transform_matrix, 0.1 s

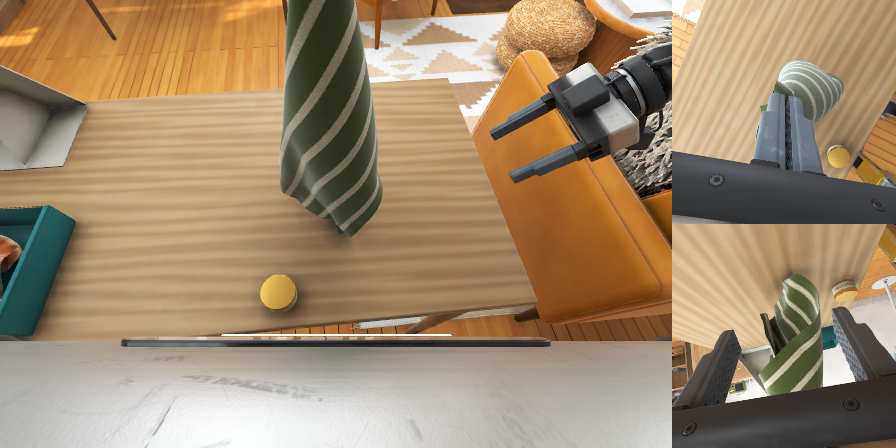R 391 -254 187, -8 72 -69, -100 -7 4, 73. L 400 6 437, 31 -29 -90, -92 -32 -21, 2. Base. Head 0 63. Camera 103 0 521, 45 0 -89, 0 -100 0
right matrix: 0.019 -0.996 -0.082 0.391 -0.692 -0.072 0.719 -0.254 -0.722 0.044 -0.691 0.187; gripper: 0.073
left matrix: 0.229 -0.922 0.311 0.400 -0.900 -0.322 -0.293 0.006 0.370 -0.213 -0.904 0.437; gripper: 0.002
base: 0.000 0.000 0.000
head: 0.000 1.100

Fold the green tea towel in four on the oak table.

right matrix: 0.019 -0.996 -0.082 0.391 -0.660 -0.074 0.748 -0.249 -0.751 0.040 -0.659 0.189; gripper: 0.077
left matrix: 0.101 -0.944 0.315 0.398 -0.936 -0.198 -0.292 0.006 0.338 -0.266 -0.903 0.441; gripper: 0.000
head: 0.002 1.099
